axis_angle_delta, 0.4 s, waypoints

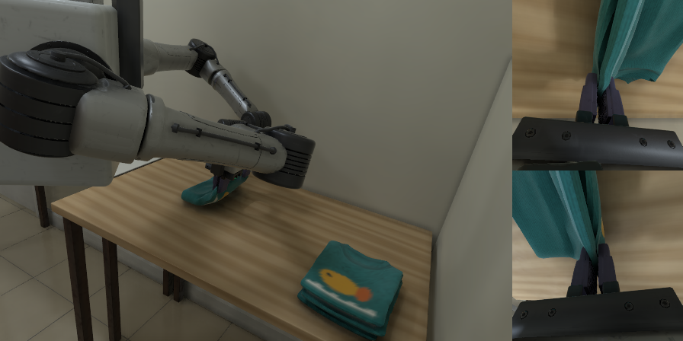R 320 211 82, -9 7 -99, 77 -63 -11, 7. L 411 321 83, -9 8 -99, -77 63 12, 7. Base. Camera 189 -672 533, 23 89 -40, 97 -20 12

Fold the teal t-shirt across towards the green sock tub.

right position: -0.1 0.1 0.6; rotation: -0.97 0.11 -0.20 0.2; gripper: 0.6
left position: -0.2 0.1 0.6; rotation: -0.06 -1.00 0.07 0.2; gripper: 0.7
base: 0.0 0.0 0.0
